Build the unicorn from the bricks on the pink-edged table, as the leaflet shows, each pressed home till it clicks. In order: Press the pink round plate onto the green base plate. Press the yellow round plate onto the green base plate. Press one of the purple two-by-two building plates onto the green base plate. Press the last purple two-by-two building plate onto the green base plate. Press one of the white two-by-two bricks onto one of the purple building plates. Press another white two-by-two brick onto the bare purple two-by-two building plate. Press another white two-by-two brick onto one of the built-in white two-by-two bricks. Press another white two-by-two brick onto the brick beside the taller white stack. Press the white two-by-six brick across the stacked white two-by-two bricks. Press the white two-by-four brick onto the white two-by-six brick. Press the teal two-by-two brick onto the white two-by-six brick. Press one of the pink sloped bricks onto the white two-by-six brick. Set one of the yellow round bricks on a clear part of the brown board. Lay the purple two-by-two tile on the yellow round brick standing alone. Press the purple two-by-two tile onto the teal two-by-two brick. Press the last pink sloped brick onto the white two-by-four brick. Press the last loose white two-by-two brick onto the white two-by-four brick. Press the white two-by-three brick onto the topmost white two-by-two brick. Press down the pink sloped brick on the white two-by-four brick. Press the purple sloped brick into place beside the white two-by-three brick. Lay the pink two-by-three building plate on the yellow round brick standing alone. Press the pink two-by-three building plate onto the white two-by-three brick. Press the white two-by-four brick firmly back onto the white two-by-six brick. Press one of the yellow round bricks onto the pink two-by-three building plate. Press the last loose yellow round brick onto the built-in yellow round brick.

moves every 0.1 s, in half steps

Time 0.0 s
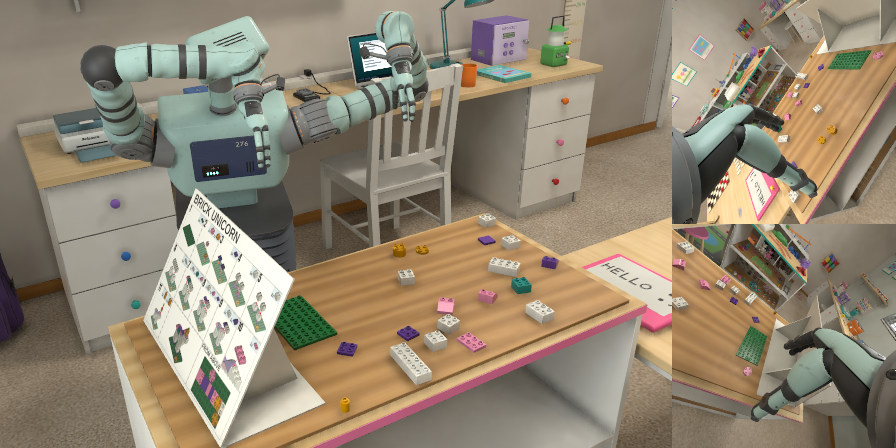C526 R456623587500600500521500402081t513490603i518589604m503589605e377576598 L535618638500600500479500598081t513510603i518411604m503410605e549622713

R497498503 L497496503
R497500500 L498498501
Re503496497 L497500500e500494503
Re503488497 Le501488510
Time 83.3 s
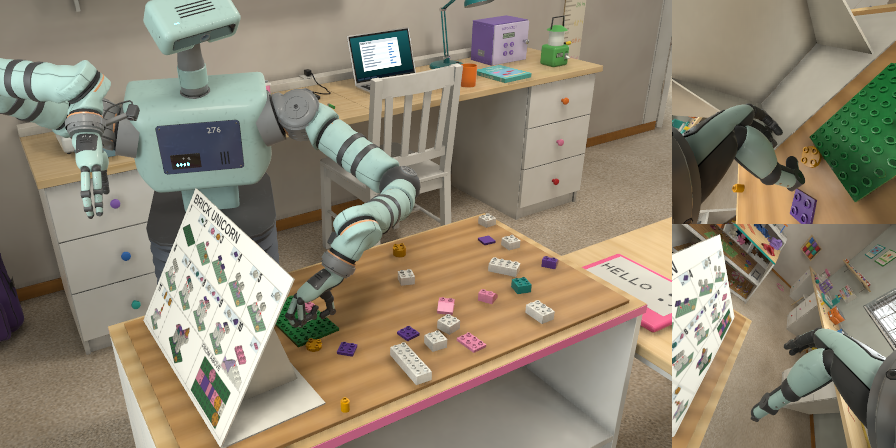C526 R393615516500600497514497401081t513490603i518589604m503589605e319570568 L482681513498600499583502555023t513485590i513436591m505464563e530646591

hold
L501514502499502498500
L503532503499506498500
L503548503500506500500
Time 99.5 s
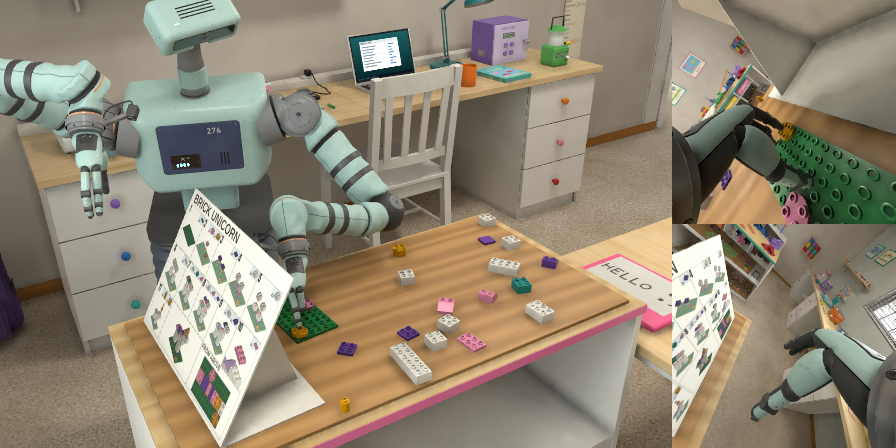C526 R393614516500600497514497401081t513490603i518589604m503589605e319570568 L473688532502599490481511597050t513503604i513418605m506463562e523668605

L506474469510500502500
L508480454515500503500
L506486461513500503500
L503490476508500501500
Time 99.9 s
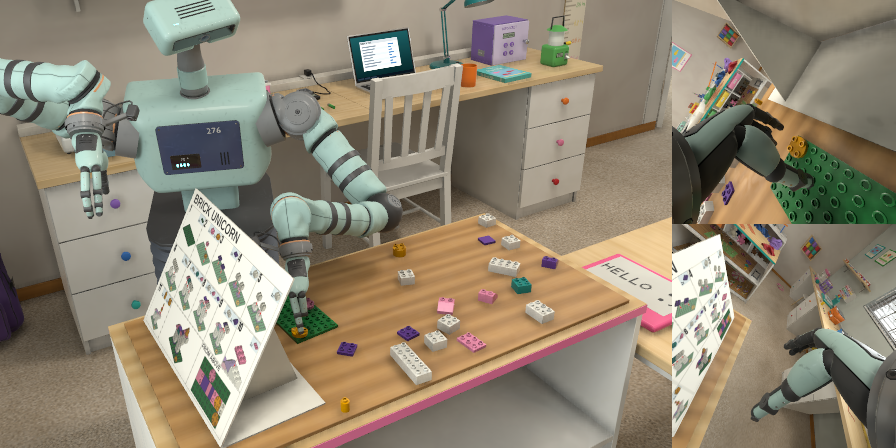C526 R393615516500600497514497401081t513490603i518589604m503589605e319570568 L474685524501600499480501598050t513503604i513418605m506463562e521664598

L502494490
hold
hold
hold
Lt500500501
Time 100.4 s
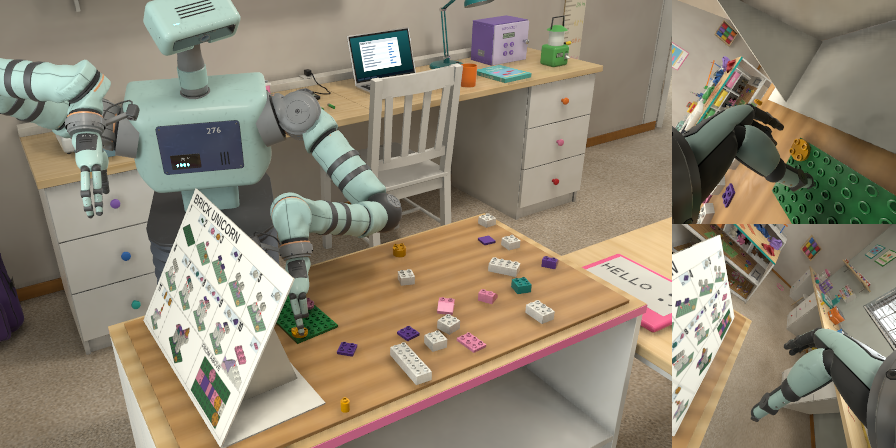C526 R393614516500600497514497401081t513490603i518589604m503589605e319570568 L474684523501600500480500598050t513503604i513418605m506463562e520664596

L501496502t513492502i501493498m499500505
Lt538470496i503483494m498491527
Lt548447481i507469483m498455543
Lt533432466i508471480m498418525
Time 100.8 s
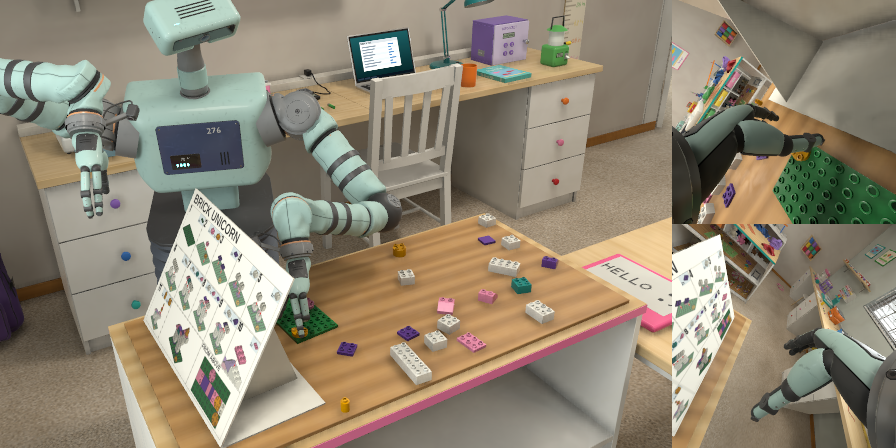C526 R393614516500600497514497401081t513490603i518589604m503589605e319570568 L475684523501600500480500598039t549479602i516400599m504454591e520664596

Lt501435460i507481485m500418496
Lt485457473
Lt483479488i501496496m501489492
Lt491496500i497507507m500505504
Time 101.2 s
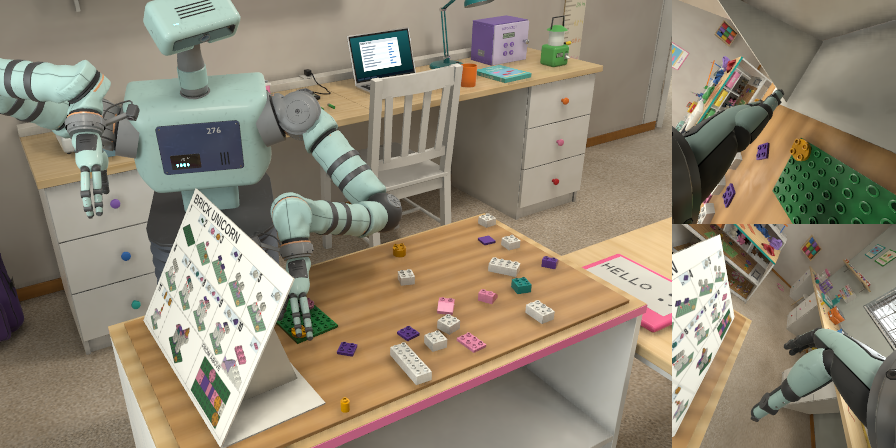C526 R393614516500600497514497401081t513490603i518589604m503589605e319570568 L475684523501600500480500598023t551415563i522381583m504377591e520664596

Lt495510508i492531521m499536516
Lt492523511i492559524m500572501
Lt483533507i496567513m502576470
Lt474538497i499547502m502549459
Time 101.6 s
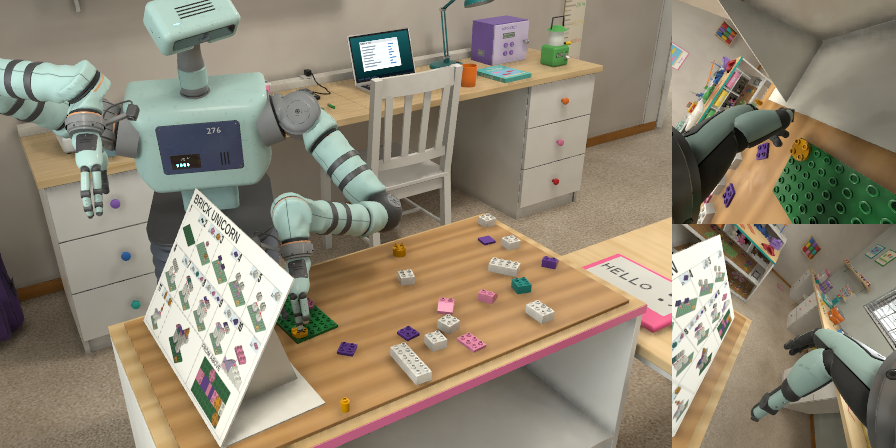C526 R393614516500600497514497401081t513490603i518589604m503589605e319570568 L475684523501600500480500598000t536439574i514443608m504457583e520664596

Lt480528495i501522498m502517471
Lt488516495i500506499
Lt495506498m500501495
L498498501i500503499
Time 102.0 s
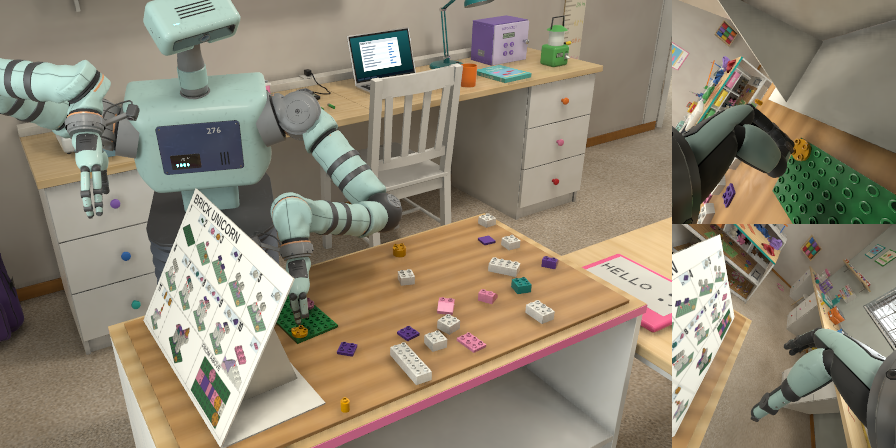C526 R393614516500600497514497401081t513490603i518589604m503589605e319570568 L475684523501600500480500598000t520461569i514456606m505464564e520664596

L500504500t497502499i500504499
L502508499501500502500
L503508497
L502508499
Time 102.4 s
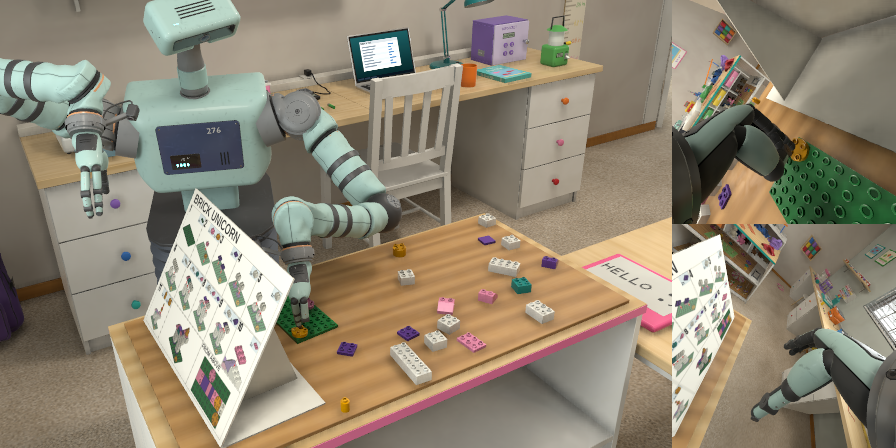C526 R393614516500600497514497401081t513490603i518589604m503589605e319570568 L475686522500600501480499598000t517463568i514459605m505464562e520664596

L500510500i500501500
L500512500
L500516503e502500506
L500516503
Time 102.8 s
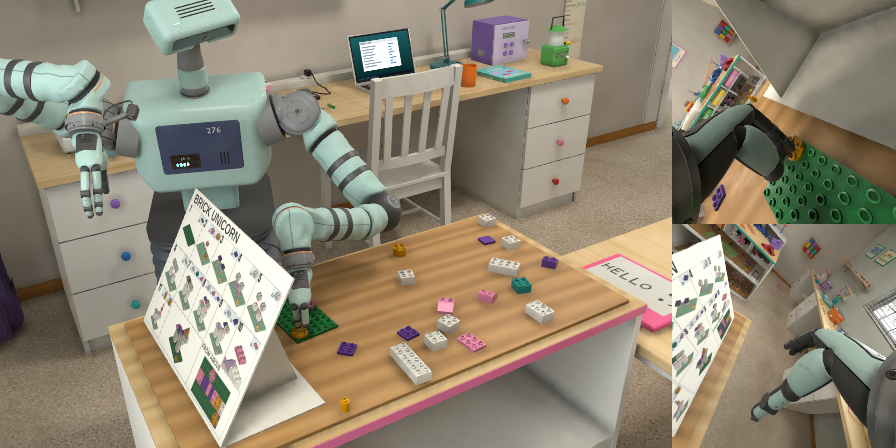C526 R393614516500600497514497401081t513490603i518589604m503589605e319570568 L475689522500600500480500598000t517463568i514460604m505464562e520665597

L500518503
L501518502
L500516503
hold
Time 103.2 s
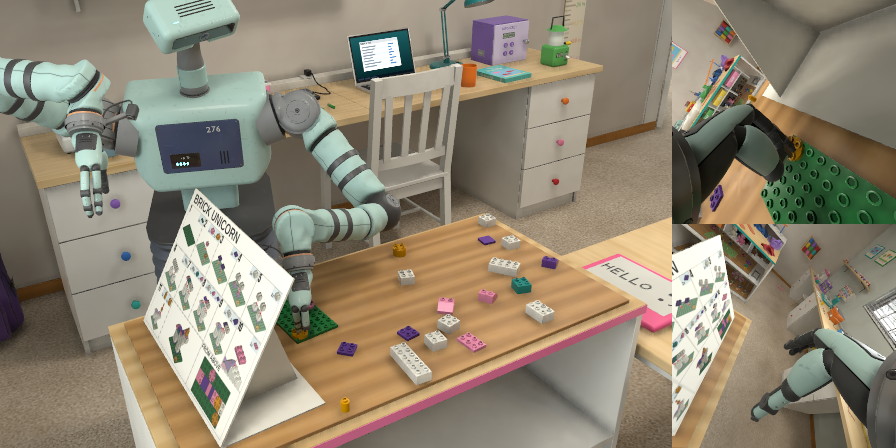C526 R393614516500600497514497401081t513490603i518589604m503589605e319570568 L475690522500600499480500598000t517463568i515463604m505464562e520665598

L500504506
L500490506i499496501
L500476503500500500500
L500466503
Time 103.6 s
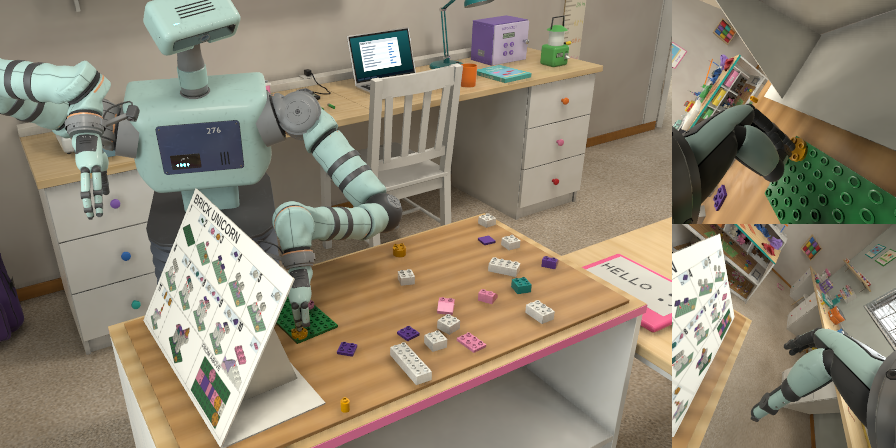C526 R393615516500600497514497401081t513490603i518589604m503589605e319570568 L475688522500600500480500598000t517463568i514459605m505464562e520664597

L498468504i500501500
L500476503i500503499
L500486500i500502500
Li500499500
